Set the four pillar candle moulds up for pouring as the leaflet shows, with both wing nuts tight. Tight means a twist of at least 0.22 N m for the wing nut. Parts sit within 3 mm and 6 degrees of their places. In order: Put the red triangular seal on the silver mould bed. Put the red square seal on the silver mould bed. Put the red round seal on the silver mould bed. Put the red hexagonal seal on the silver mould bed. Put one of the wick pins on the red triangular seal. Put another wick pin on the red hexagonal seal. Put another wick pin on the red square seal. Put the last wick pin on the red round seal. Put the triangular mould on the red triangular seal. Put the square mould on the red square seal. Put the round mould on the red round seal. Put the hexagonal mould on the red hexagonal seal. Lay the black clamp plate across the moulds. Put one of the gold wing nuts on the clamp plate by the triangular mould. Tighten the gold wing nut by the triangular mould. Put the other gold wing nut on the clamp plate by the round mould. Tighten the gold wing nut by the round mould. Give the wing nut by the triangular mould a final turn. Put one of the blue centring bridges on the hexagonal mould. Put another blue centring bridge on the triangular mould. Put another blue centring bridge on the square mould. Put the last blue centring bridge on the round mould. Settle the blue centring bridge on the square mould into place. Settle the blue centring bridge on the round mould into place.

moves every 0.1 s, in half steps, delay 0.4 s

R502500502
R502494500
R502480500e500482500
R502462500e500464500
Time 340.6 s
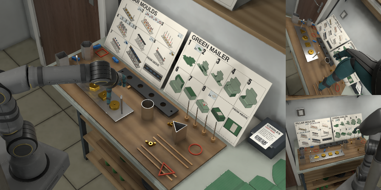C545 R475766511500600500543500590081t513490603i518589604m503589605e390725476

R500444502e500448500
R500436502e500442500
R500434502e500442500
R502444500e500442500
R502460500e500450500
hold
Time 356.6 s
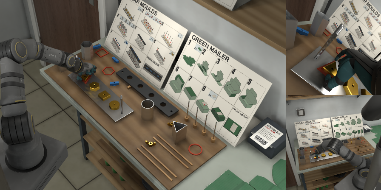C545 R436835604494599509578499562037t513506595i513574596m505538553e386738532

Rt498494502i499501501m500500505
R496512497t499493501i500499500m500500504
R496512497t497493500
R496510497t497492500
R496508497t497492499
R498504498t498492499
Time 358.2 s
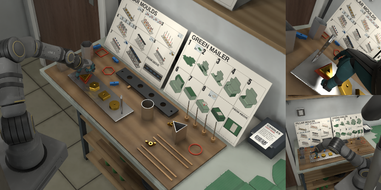C545 R436827604494599509578499562046t513499601i513579602m505537562e385735529

R502424500e486476473
R502442498
hold
hold
R502494500
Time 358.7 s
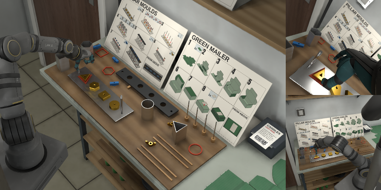C545 R436813604494599509578499562045t513500601i513579602m505537562e383729523

hold
hold
hold
B501502498
B504510492
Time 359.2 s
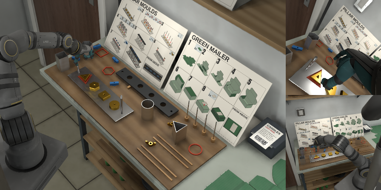C545 R436809604494599509578499562045t513500601i513579602m505537562e382728522

B509520483
B515531474
B520540466
B524547459
R500500502 B526553454
B528557450
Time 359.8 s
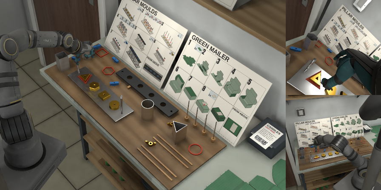C545 R437809607494599509580499559045t513500601i513579602m505537562e380728529

B530559448
B530559448
B529557451
B527553454
B523547459
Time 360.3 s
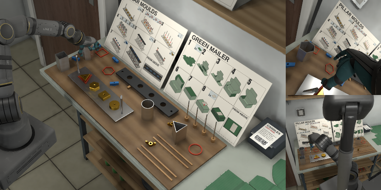C545 R441809622496599510589499545045t513500601i513579602m505537562e372728555

B519539466
B515530474
B510520482
B504510491
hold
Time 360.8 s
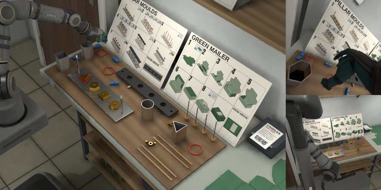C545 R449809636497599510596499530045t513500601i513579602m505537562e370728581

hold
hold
hold
R500508510498488500500t500503496i500496494
R501518520496474499500t500505494i500495494
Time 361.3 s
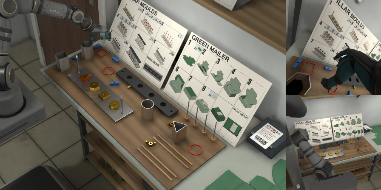C545 R452809639498599511597499525045t513500601i513579602m505537562e370728586

R501528533492454499500i500496494
R501534541490440496500t500508499i500493500
R500538547489430494500t500501498i500500499
R500544549489426492500
R499564542493440493500
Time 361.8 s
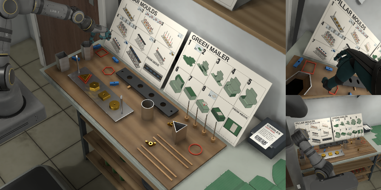C545 R452810641497600509595500533039t513504597i513574597m505537562e373728586

R499586532497458495500
R499592518498476498500
R499582508
R500554502
hold
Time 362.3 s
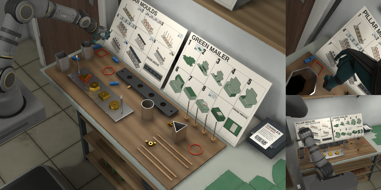C545 R451820649499600500572501569036t513506595i513573596m505537562e388732584

hold
hold
hold
hold
R502508498
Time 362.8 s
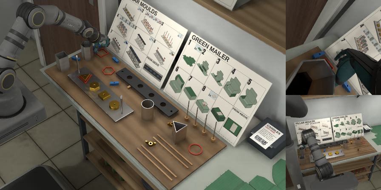C545 R451833651500600500567500575037t513506594i513573596m505537562e393737585

R502516498
R502522498
R502522498
R502518498
R500514498
R500510500
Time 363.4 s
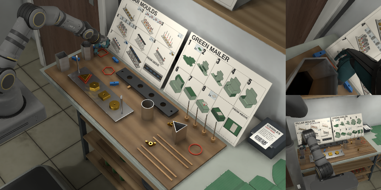C545 R451834651500600500567500575037t513506594i513573596m505537562e394738586

hold
hold
hold
hold
hold
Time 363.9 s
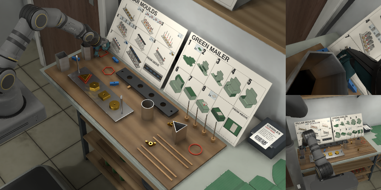C545 R451838651500600500567500575037t513506594i513573596m505537562e395740586

R500504498t500505496i500495496
R500506498
R500506498i500495497
R502506500t500504499i500496499
Rt499501500i500499500
Rt500503500i501497500m500500498
Rm500500497
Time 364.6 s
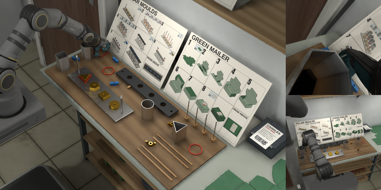C545 R451838651500600500567500575030t513510591i513569592m505537562e396740586

Rt500506499i501495499
Rm500500497
hold
R500502500
R500500500m500500498
hold
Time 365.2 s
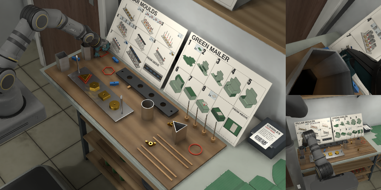C545 R451839651500600500567500574029t513511591i513568591m505537558e396740587

R502498500
R502496500
R502494500
R500490500
R500486500
R500480498i500494499m500501499
R500476498
R502470498m500500498
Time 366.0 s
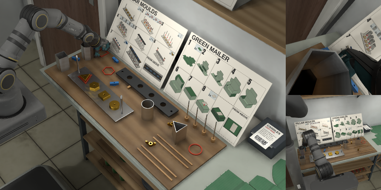C545 R451838651500600500567500575028t513512591i513568591m505537556e396740586

R502466498
R502464498m500500498
R500464498
R500474500
R500484500
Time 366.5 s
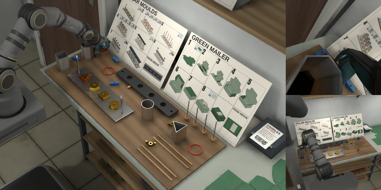C545 R451834651500600500567500575028t513512591i513568592m505537555e394737585

hold
hold
hold
hold
R507492481
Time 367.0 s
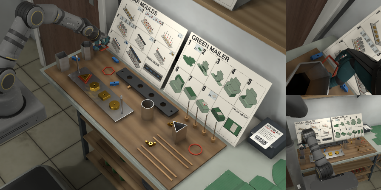C545 R451829651500600500567500575028t513512591i513568592m505537553e392735584

R517484458502502500500
R528476430
R534476406
R537480385502502502500
R535486372504502503500
R533488363
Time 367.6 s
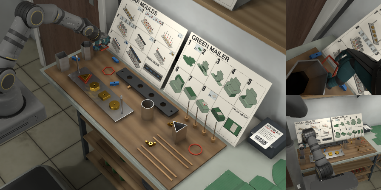C545 R453827648500600500567500574028t513512591i513568592m505537553e394733581

R529488361504502503500
R521490358504502503500
R517490357504502503500
R510490356504502503500
R506492355504502503500
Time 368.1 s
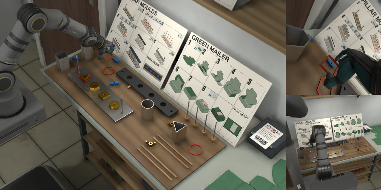C545 R459824625499600502568499573028t513512591i513568592m505537553e401726560

R498492354504502503500
R493496357504502503500
R489510370504502503500
R488528389
R489540417
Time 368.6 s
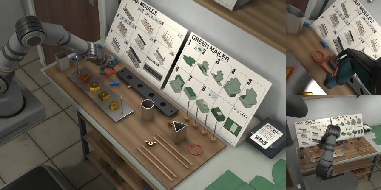C545 R462823597498600505569498572028t513512591i513568592m505537553e402723535

R491542442502502500500
R495530467
hold
hold
hold
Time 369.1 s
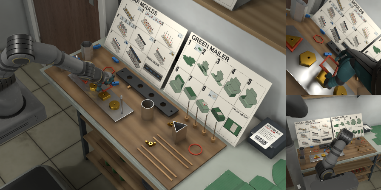C545 R459826575497600507570497572028t513512591i513568592m505537553e399727517

hold
hold
hold
hold
R500500502
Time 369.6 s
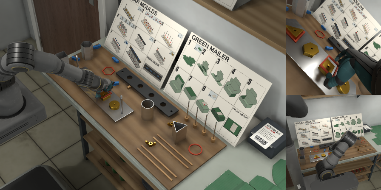C545 R459829572497600507570497571028t513512591i513568592m505537553e400728515

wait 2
R502504502503500505500
R502508502507498509500
R502510502
R502510502
R502510502
R502510500
R502512500
R500514500
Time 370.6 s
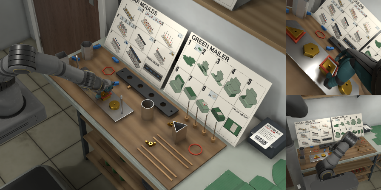C545 R459831572493599510570498572028t513512591i513568592m505537553e401730514

R500516502
R500516502
R500514502
R500512502
R500510502
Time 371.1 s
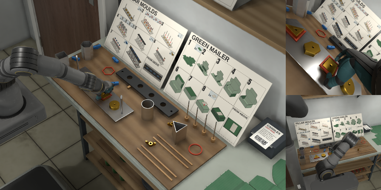C545 R459833572493599510570498572028t513512591i513568592m505537553e403732513

hold
hold
hold
Rt500503499i500496499
Rt500501500i500499500
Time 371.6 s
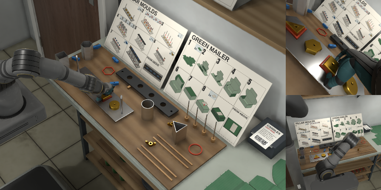C545 R459835572493599510570498572028t513512591i513568592m505537553e404734512

Rt500499500i500501500
Rt499498500
Rt499498500i500503501
R500502500t500497502i500503503
Rt501494505i500507507m500500501
Rt501494506i500507508m500500502
Rt500493506i500505505m500499506
Rt500493504m500499507
Rt499491503i500505500m500499506
R500510500t499490503m500500504
R500508500t499490502
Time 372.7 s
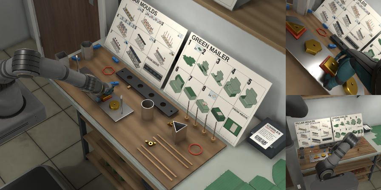C545 R459834573493599510570497572035t513508595i513573598m505537554e404733512

Rt498489502i500499499
R498506498502500500500t498489501i500498499
R498500498
R498494498t499490500
R498486500
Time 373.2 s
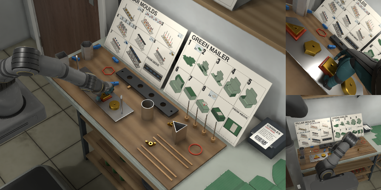C545 R459834573493599509570499572038t513506598i513578599m505536562e403732514

R500476500t500497499
R500466500t501505499
R502460500t501507499
R502448500
R502434500e460458524
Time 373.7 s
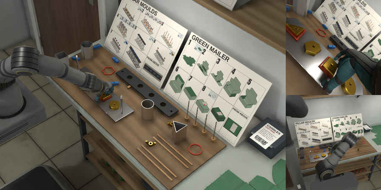C545 R459833573492599510570498572048t512496599i513576598m505536562e402731513

R502416500
R500404500
R500408502
R500424502
R500450502
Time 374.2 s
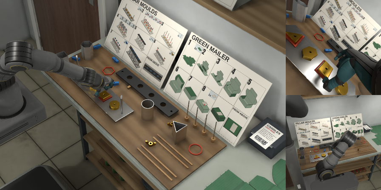C545 R459823572493599510570498572041t513503598i513576598m505536562e395724517

hold
hold
hold
hold
hold
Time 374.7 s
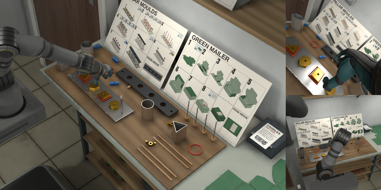C545 R459808573493599510570498572041t513503598i513576598m505536562e387718522

B500497500
B500489500
B500478500
B501466500
B501455500
B501446500
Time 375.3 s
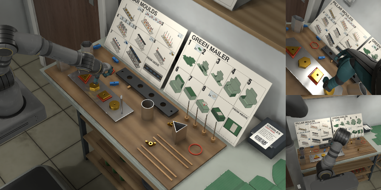C545 R459807572493599510570498572041t513503598i513576598m505536562e388718521

B500440500
B501436501
B501434501
B501434500
B500437500
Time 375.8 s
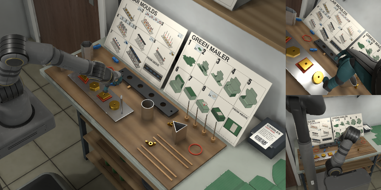C545 R474807555493599510570498572041t513503598i513576598m505536562e404718502

B501442500
B501450501
B501459501
B500470500
B500482500
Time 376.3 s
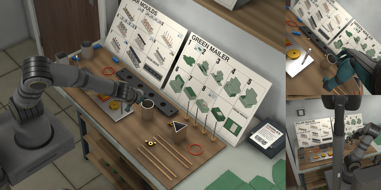C545 R497807529492599510569498572041t513503598i513576598m505536562e426718477

hold
hold
hold
hold
hold
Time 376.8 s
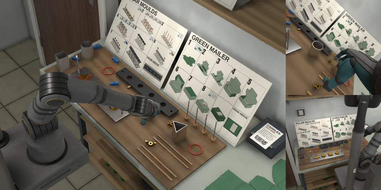C545 R508807517492599510569498572041t513503598i513576598m505536562e436718466

hold
R523504496t500500501i500500501
R547510487498502498500
R581520477494504497500
R604526471493506495500
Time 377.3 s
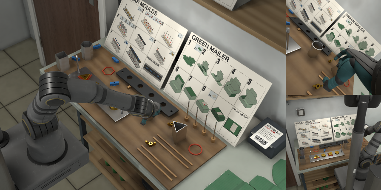C545 R508807517493599510569498572041t513503598i513576598m505536562e436718466

R624532464491508494500
R634536461489510492500
R636544460487510492500
R632554463487510492500
R613574468
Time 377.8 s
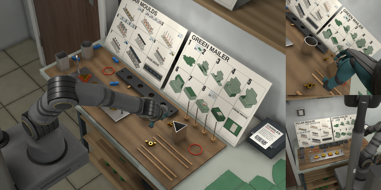C545 R520810514494599508571498571041t513503598i513576599m505536562e446723466

R591588475493506495500
R564588482
R543576487497504495500
R523550494
R511526496498502498500
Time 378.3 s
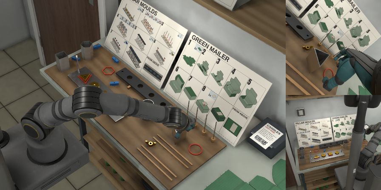C545 R545820506498600502574500567041t513503598i513576599m505536562e463738468

R504510499
hold
hold
hold
R500508500
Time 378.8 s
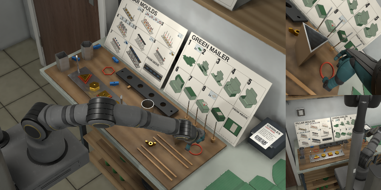C545 R552832504499600500576500565041t513503598i513576599m505536562e468746469

R500516502
R500522502
R500520502
R500518500
R500514500
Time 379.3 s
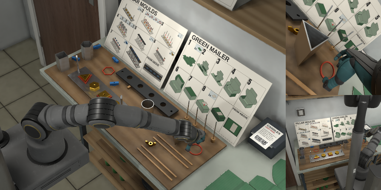C545 R552833504500600500576500565041t513503598i513576599m505536562e468746469

R500510500
R500506500
hold
hold
hold
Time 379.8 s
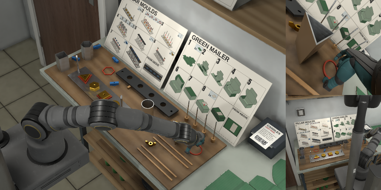C545 R552837504500600500576500565041t513503598i513576599m505536562e469748469

hold
R500504500t500505494i500495494
R500508500
R500508500i500496494
R500508500500500498500t500503497i500496497
Rt500506497i500495498
Rt500501500i499500500
Rt499502500i500498500
Rt499503500i501495500m500500497
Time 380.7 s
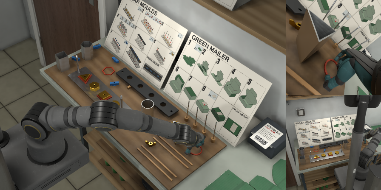C545 R552838504500600500576500565033t513508593i513570593m505536562e470749468

Rt500504500
hold
R500502502m500500497
hold
R500500502t500504499m500500497
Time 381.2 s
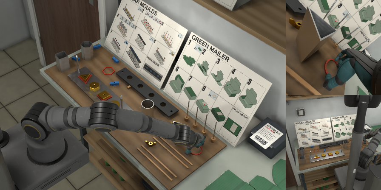C545 R552838504501600500576499565032t513509592i513570592m505536561e470749468

R500498500
R500496500
R500494500t500505499m500501498
R500490502
R500486502
R500480500
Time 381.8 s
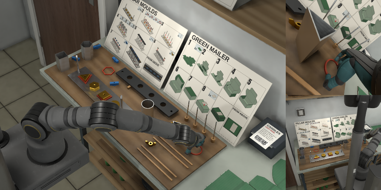C545 R552838504500600500576500565031t513509592i513570592m505537556e470749468

R500476500i500494499m500500498
R500474500
R500474500
hold
hold
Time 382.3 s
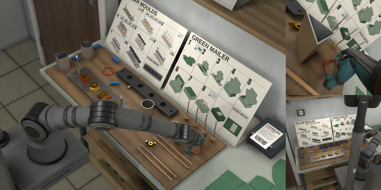C545 R552835504500600500576500565032t514510592i513570593m505538554e469747468

hold
hold
R500474502
R500448502
R492414509
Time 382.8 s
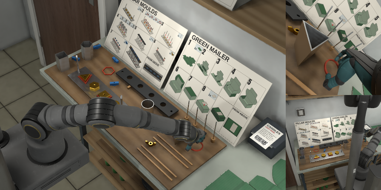C545 R552832504500600500576500565032t514510592i512570592m505537553e468746469

R480396521502502500500
R456400547502506502500
R431418572502512502500
R410444593502516502500
R397460599504520501500
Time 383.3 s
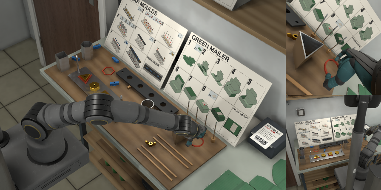C545 R551821505501600500576499565032t514510592i512570592m505537553e465739470

R388470599504522501500
R384474599504524501500
R381476594504526503500
R380476592504526503500
R379476585504526503500
